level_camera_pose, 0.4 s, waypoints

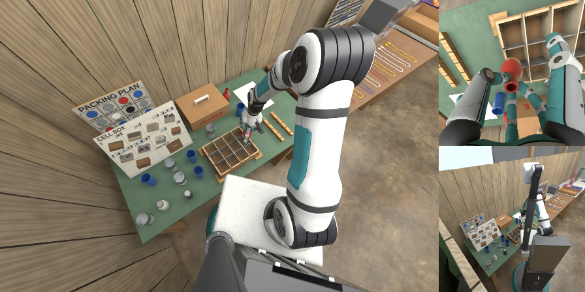R 161 784 480, 0 100 0, -84 0 55, 19, tips 0 -18 146, 89 -29 145, 10 14 147, -10 14 147, -100 -33 140. Base. Camera 965, 0 90 43, 100 0 0
R540696370500600500416500555019t500500500i500500500m500500500r500500500l500500500 B500500500

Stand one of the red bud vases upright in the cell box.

R516698370500600500438500579004t500512494m493490494r507491494l499500500
